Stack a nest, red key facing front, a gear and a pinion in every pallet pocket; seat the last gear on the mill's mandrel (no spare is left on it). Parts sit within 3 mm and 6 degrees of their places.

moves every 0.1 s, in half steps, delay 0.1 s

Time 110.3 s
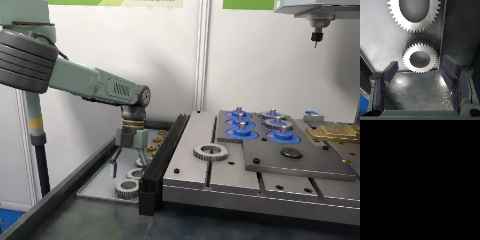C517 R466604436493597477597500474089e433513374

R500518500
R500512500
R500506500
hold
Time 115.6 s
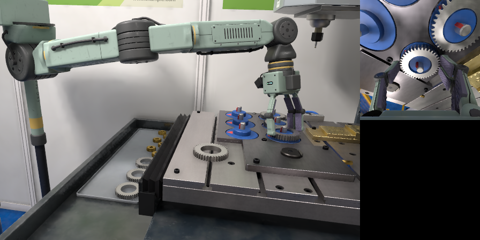C517 R572555422512597479587500550081e475503420

R500502500
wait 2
R500502500502500499510
R500502500502500499508
R500502500500500500500
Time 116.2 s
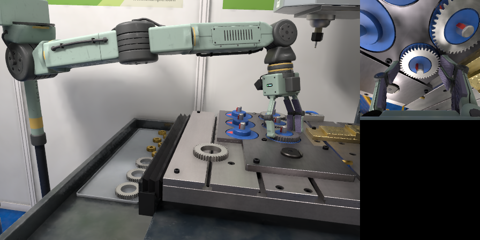C517 R572555422512597479587500550081e475504419

hold
hold
hold
R500476500
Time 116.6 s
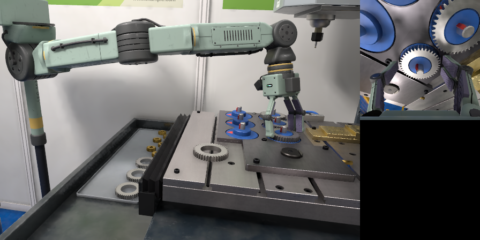C517 R572556422512597479587500550089e475504419

R494452502
R468442517501494502500
R438448533501486504500
R414468544500478506500
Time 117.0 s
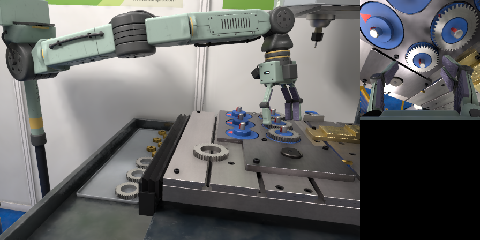C517 R567547425512597480585500552089e474500418

R402486551502472510500
R399498554502468512500
R399502554502466512500e459496449
R395504556502466512500e460500453
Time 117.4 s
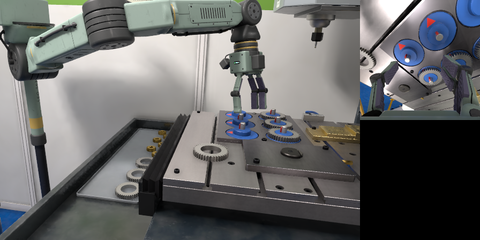C517 R547544435511598482572504569089e463494403

R396506558504466511500
R399508556504466511500
R398514557504464509500
R398518559504464509500
